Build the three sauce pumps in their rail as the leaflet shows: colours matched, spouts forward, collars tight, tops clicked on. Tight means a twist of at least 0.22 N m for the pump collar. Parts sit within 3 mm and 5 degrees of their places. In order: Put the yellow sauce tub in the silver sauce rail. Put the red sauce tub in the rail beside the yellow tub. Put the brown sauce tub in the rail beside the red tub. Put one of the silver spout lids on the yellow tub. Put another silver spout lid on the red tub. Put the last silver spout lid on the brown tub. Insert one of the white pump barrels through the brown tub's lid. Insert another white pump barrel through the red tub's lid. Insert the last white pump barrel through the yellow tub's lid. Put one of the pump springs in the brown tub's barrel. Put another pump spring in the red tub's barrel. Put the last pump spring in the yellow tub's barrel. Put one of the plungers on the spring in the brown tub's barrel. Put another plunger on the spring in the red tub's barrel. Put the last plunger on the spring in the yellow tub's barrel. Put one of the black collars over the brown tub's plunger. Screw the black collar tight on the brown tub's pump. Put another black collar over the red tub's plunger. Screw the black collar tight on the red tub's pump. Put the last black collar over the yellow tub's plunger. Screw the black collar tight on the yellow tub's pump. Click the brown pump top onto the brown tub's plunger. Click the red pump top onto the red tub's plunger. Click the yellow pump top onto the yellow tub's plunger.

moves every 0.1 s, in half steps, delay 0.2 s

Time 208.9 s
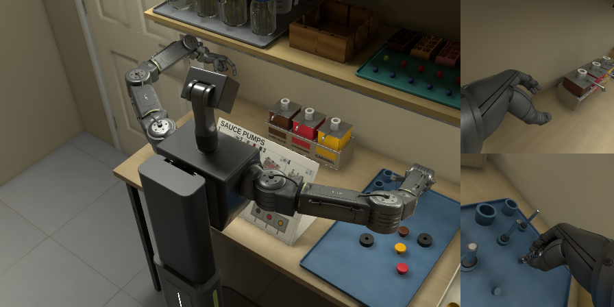C541 R637825566500600500548500588011t513525605i521547606m505550606r491534555l482533550e584759488 L479781700539577449420500440049t513492604i520430606m505430606r492466555l482467550e400752649

Rm500496498l501500498
Ri499494498r500500498
Rt501510497m500495498r500500498l501501498
Rr500500498
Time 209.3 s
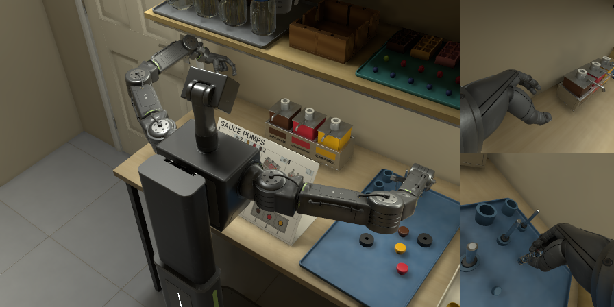C541 R637825566500600500548500588010t513527604i520547606m505550605r491534554l482533548e584759488 L479781700539577449420500440049t513492604i520430606m505430606r492466555l482467550e400752649

R497488499
R499470498i498494498r500500498l500500498
R497442499
R497414499
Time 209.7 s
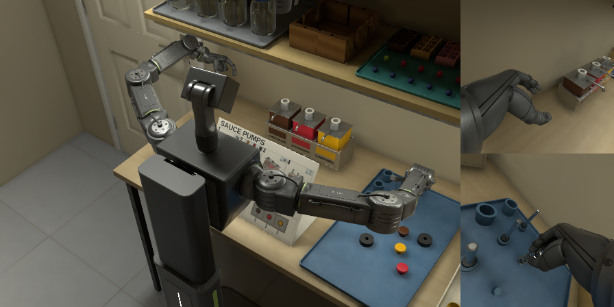C541 R637825566500600500548500588009t513527604i521547606m506550605r492534551l483534546e584759488 L479781700539577449420500440049t513492604i520430606m505430606r492466555l482467550e400752649

R489402509500498500500r500501498l500500498
R475406524500496500500
R458418543500494500500
R446430557500494500500t502510498r500501498l500501499
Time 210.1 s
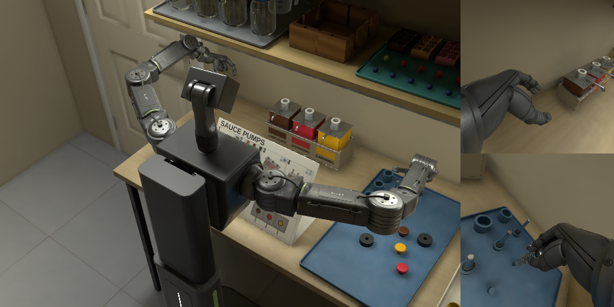C541 R636813566500600500547500588009t513527604i521547606m506550605r492534550l482533545e583757485 L479781700539577449420500440049t513492604i520430606m505430606r492466555l482467550e400752649

R438440569500494500500e509476532
R434444573500494500500
R430450574500492500500
R422458573501490502500
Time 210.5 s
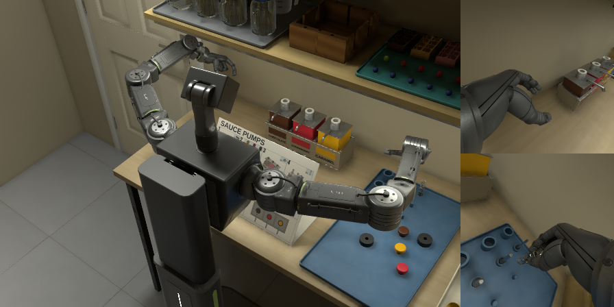C541 R629801575500600500544500590009t513527605i521547606m506550605r492536547l482534543e584754488 L479781700539577449420500440049t513492604i520430606m505430606r492466555l482467550e400752649

R417464572501488502500
R414470571501488502500e508478549
R411472570500488500500
R410472571500488500500
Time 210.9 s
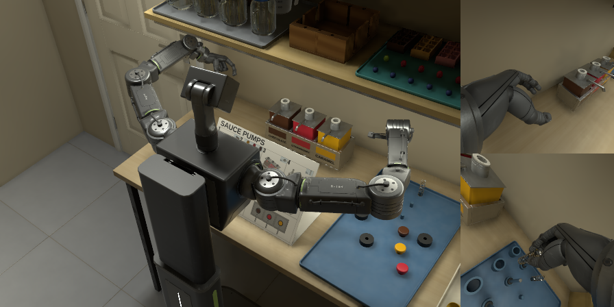C541 R616794587500600500540500592009t513527605i521547606m506550605r492536547l482534543e585750494 L479781700539577449420500440049t513492604i520430606m505430606r492466555l482467550e400752649

R408472572500488500500
R410474571501488502500
R410476571501488502500
R410476569501486502500e497474569
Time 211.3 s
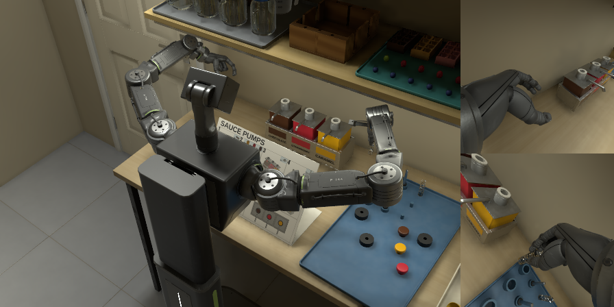C541 R601789600500600500533500594009t513527605i521547606m506550605r492536547l482534543e586746503 L479781700539577449420500440049t513492604i520430606m505430606r492466555l482467550e400752648

R410474569502486499500
R411472566502488499500
R412472568500490500500
R421472572501492502500
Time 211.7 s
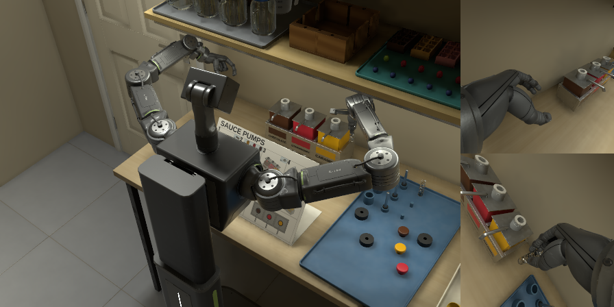C541 R586785612500600500526500597009t513527605i521547606m506550605r492536547l482534543e586742514 L479781700539577449420500440049t513492604i520430606m505430606r492466555l482467550e400752648

R431472580
R442472587e469476597
R446472594502500499500
R447474596502502499500
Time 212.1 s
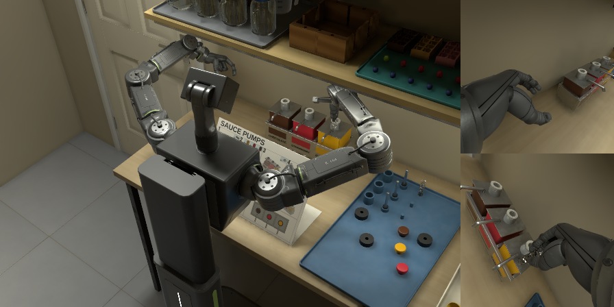C541 R573780625500600500521500598009t513527605i521547606m506550605r492536547l482534543e583739528 L479781700539577449420500440049t513492604i520430606m505430606r492466555l482467550e400752648

R446480590t502510497l500501500
R447488580502502499500
R452498565502502499500
R462504550
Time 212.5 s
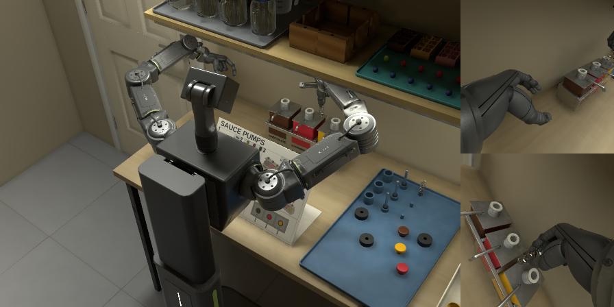C541 R564776641500600499522501598009t513527605i521547606m506550605r492536547l482535543e576735544 L479781700539577449420500440049t513492604i520430606m505430606r492466555l482467550e400752648

R474506531
hold
hold
R499498498
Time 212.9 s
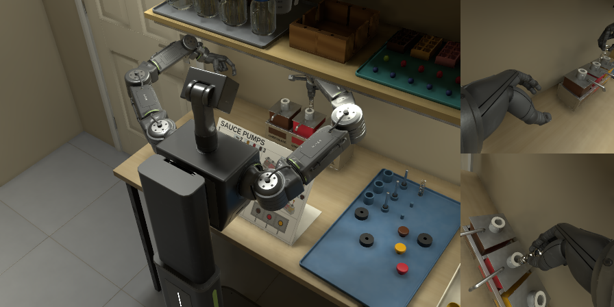C541 R556777651500600499522501597009t514527605i521547606m506550605r492536547l482535543e570736555 L479781700539577449420500440049t513492604i520430606m505430606r492466555l482467550e400752648

hold
hold
hold
hold
R501498495
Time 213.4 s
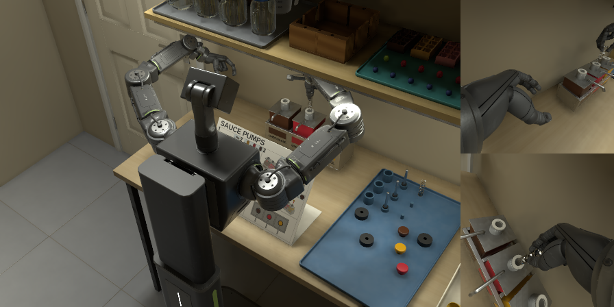C541 R556777652500600500523500597009t514527605i521547606m506550605r492536547l482535543e570736555 L479781700539576449420500440049t513492604i520430606m505430606r492466555l482467550e400752648

R503498494
hold
hold
hold
Re497496502
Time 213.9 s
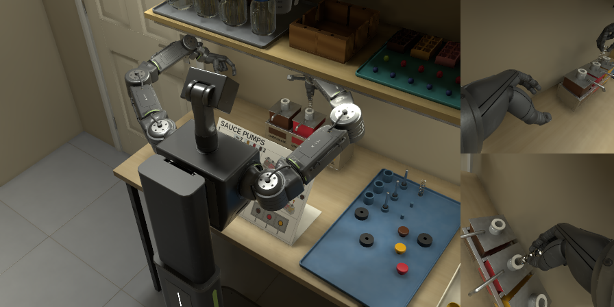C541 R556777652500600500523500597009t514527605i521547606m506550605r492536547l482535543e570736555 L479781700539576449420500440049t513492604i520430606m505430606r492466555l482467550e400752648

R496502498
R495504499
R495508499
R499510498
R501510497
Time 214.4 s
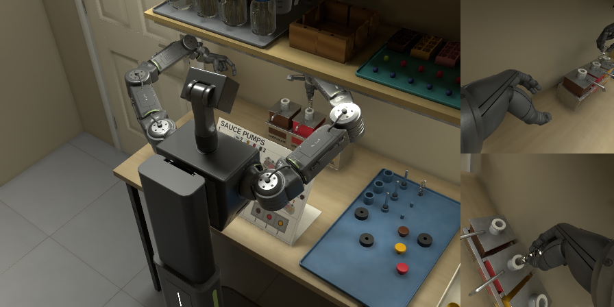C541 R556777652500600500523500597009t514527605i521547606m506550605r492536547l482535543e570735555 L479781700539576449420500440049t513492604i520430606m505430606r492466555l482467550e400752648

R500510496
R500510496
R500510496
R501510497
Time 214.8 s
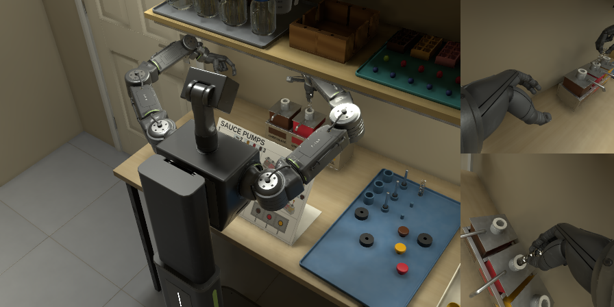C541 R556779652500600500522500597009t514527605i521547606m506550605r492536547l482535543e570736556 L479781700539576449420500440049t513492604i520430606m505430606r492466555l482467550e400752648

R501510497
R501510497
R500508496
R500506496
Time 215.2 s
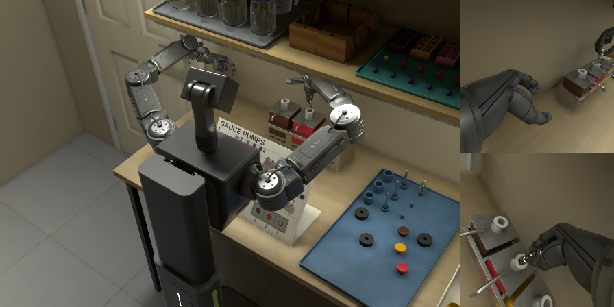C541 R556781652500600500523500597009t514527605i521547606m506550605r492536547l482535543e570737556 L479781700539576449420500440049t513492604i520430606m505430606r492466555l482467550e400752648

hold
hold
hold
R501504497
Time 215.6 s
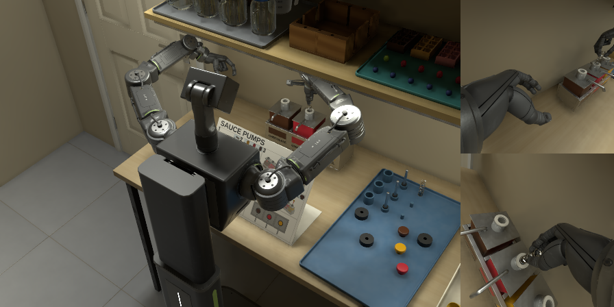C541 R556782652500600500523500597009t514527605i521547606m506550605r492536547l482535543e570738556 L479781700539576449420500440049t513492604i520430606m505430606r492466555l482467550e400752648

R501512497
R501524497
R500532496
R500532496
R500530496
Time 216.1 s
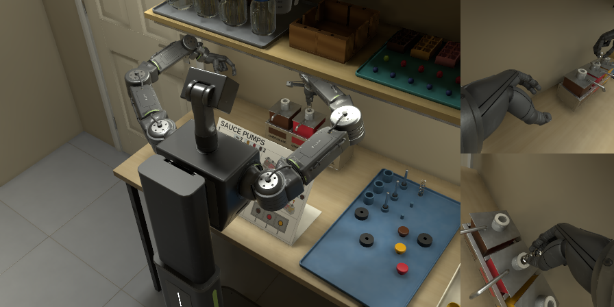C541 R556784652500600500523500597009t514527605i521547606m506550605r492536547l482535543e570739556 L479781700539576449420500440049t513492604i520430606m505430606r492466555l482467550e400752648

R501524497
R501518497
hold
hold
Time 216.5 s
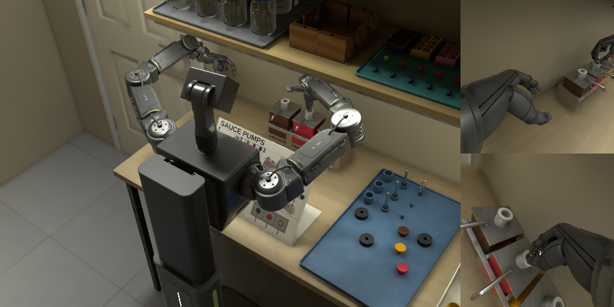C541 R556790652500600500522500597009t514527605i521547606m506550605r492536547l482535543e571741556 L479781700539576449420500440049t513492604i520430606m505430606r492466555l482467550e400752648

R500500496
Rt501511496
hold
hold
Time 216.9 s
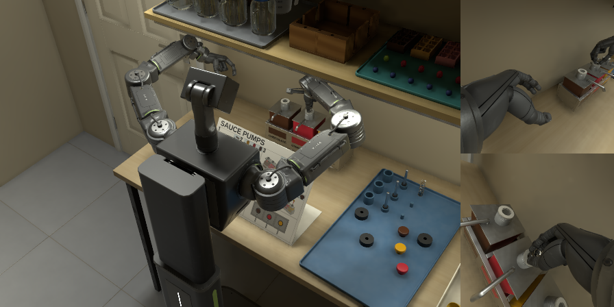C541 R556791652500600500523500597009t514527605i521547606m506550605r492536547l482535543e571742556 L479781700539576449420500440049t513492604i520430606m505430606r492466555l482467550e400752648

Rt500505499i499497499m500498499
Rt500500501i500499500m500499500
Rt500499500i500501500m500501500
Rt500499500i500502500m500502500
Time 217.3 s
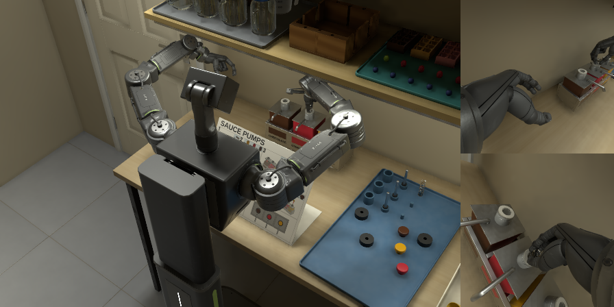C541 R556791652500600500523500597009t514527604i521547606m506550605r492536547l482535543e571742556 L479781700539576449420500440049t513492604i520430606m505430606r492466555l482467550e400752648

Rt500499500i500503500m500503500
Rt500498500i500503500m500503500
Rt500493500i499511500m500508500r500500502l500499503
Rt500492499i499512499m500508499r500499503
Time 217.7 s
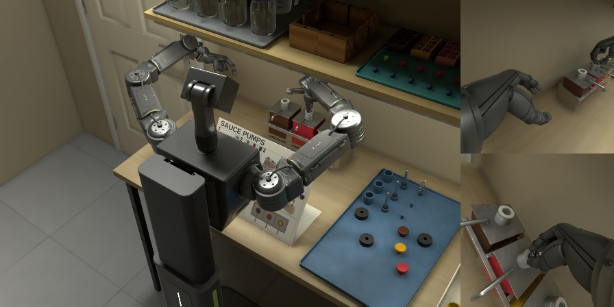C541 R556791652500600500523500597014t513525605i521549606m506552605r492536547l482535543e571742556 L479781700539576449420500440049t513492604i520430606m505430606r492466555l482467550e400752648

Rt499495499i499509499r500498506l501498505
Rm500503500l500500503
Rr500500503l500500502
Rr500500502l500500501
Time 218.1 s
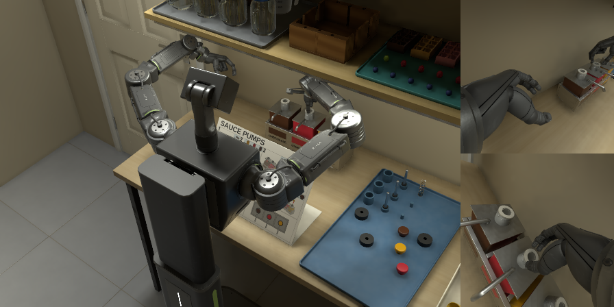C541 R556791652500600500523500597030t513518604i520561605m506560605r492535550l482534546e571742556 L479781700539576449420500440049t513492604i520430606m505430606r492466555l482467550e400752648

Rr500500502l501499502
hold
Rl500500501
Rl500500501
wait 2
R503482494e497488499
R512470488
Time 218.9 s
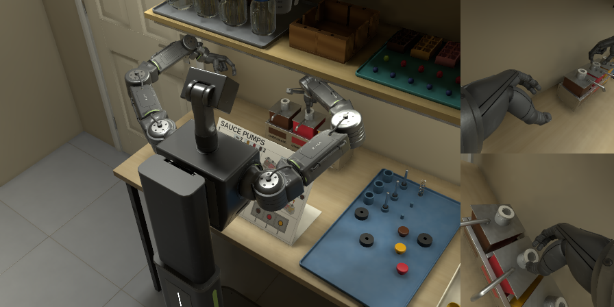C541 R556791652500600500523500597032t513517604i520562605m506562605r492534555l482533550e571742556 L479781700539576449420500440049t513492604i520430606m505430606r492466555l482467550e400752648

R534466471
R555478452500502500500
R574490436
R583500428501504502500e542506429
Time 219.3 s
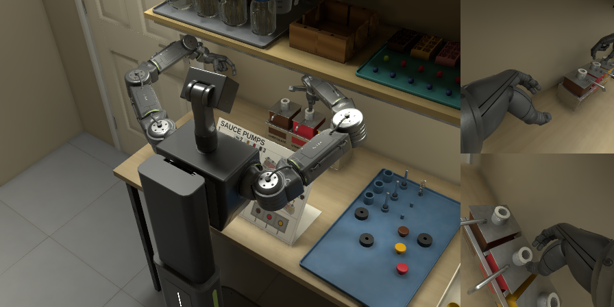C541 R559787650500600500523500597032t513517604i520562605m506562605r492534555l482533550e572740554 L479781700539576448420500440049t513492604i520430606m505430606r492466555l482467550e400752648

R587506423e539508424
R589508422
R588508421500502500500
R590506420
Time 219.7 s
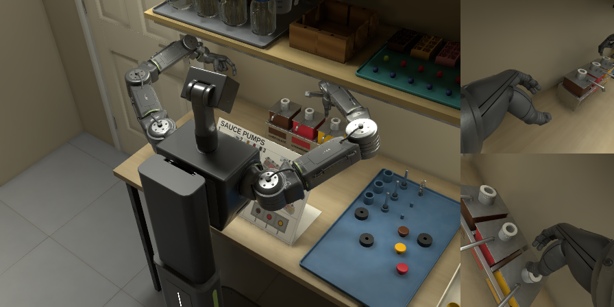C541 R572787638500600501524499597032t512517604i520562605m506562605r492534555l482533550e579740542 L479781700539576448420500440049t513492604i520430606m505430606r492466555l482467550e400752648

R591508421499504498500
R592510423e517514434
R591512426498504501500e513514439
R591514426498504501500e511514443
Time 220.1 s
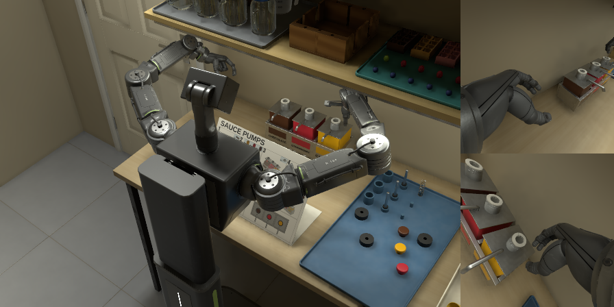C541 R588788625500600501526499597032t512517604i520562605m506562605r492534555l482533550e584743528 L479781700539576449420500440049t513492604i520430606m505430606r492466555l482467550e400752648

R588520425500506500500
R585528423500510500500
R582534422500514500500
R584536421500516500500
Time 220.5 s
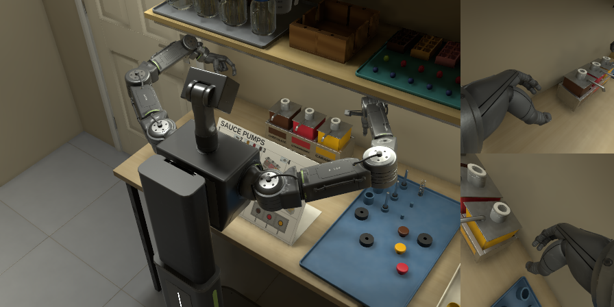C541 R603791613500600501528500596032t512517604i520562605m506562605r492534555l482533550e586746517 L479781700539576448420500440049t513492604i520430606m505430606r492466555l482467550e400752648

R585538423500516500500
R585538427499514498500e500516465
R582538431499514498500
R584536434499512498500
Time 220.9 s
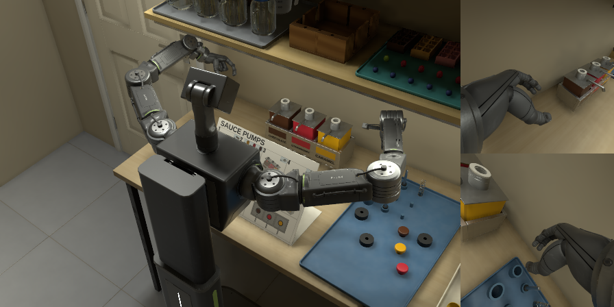C541 R617798601499600501536499593032t512517604i520562605m506562605r492534555l482533550e587750508 L479781700539577449420500440049t513492604i520430606m505430606r492466555l482467550e400752648

R587536435500510500500
R593532437500510500500
R593530437500508500500
R587530440499508498500
